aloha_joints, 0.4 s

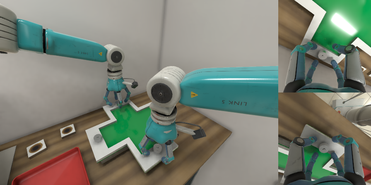R joints 64 3 -81 69 -116 77 128, 378 58 69, 0 1 -100, -68 73 1, 56, tips 0 -35 123, 34 0 123, 0 34 123, -34 0 123. L joints 57 40 -70 65 -106 72 -101, 532 285 77, 0 0 -100, -72 -69 0, 56, tips 0 35 123, 34 0 123, 0 -34 123, -34 0 123. Torso joints 598. Base. Head 22 31. Camera 160 33 395, 79 31 -52, 37 -93 0
[0.997, 0.705, -1.219, 1.136, -1.847, 1.257, -1.757, 0.44, 0.000, 0.035, 0.123, 0.034, 0.000, 0.123, 0.000, -0.034, 0.123, -0.034, 0.000, 0.123, 1.122, 0.047, -1.419, 1.212, -2.025, 1.348, 2.226, 0.44, 0.000, -0.035, 0.123, 0.034, 0.000, 0.123, 0.000, 0.034, 0.123, -0.034, 0.000, 0.123, 0.598, 0.000, 0.000, 0.000, 0.376, 0.548]

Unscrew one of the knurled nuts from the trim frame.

[0.995, 0.701, -1.220, 1.131, -1.848, 1.254, -1.758, 0.44, 0.000, 0.035, 0.123, 0.035, 0.000, 0.123, 0.000, -0.035, 0.123, -0.035, 0.000, 0.123, 1.119, 0.047, -1.421, 1.211, -2.027, 1.346, 2.226, 0.44, 0.000, -0.035, 0.123, 0.034, 0.000, 0.123, 0.000, 0.034, 0.123, -0.034, 0.000, 0.123, 0.598, 0.000, 0.000, 0.000, 0.376, 0.548]
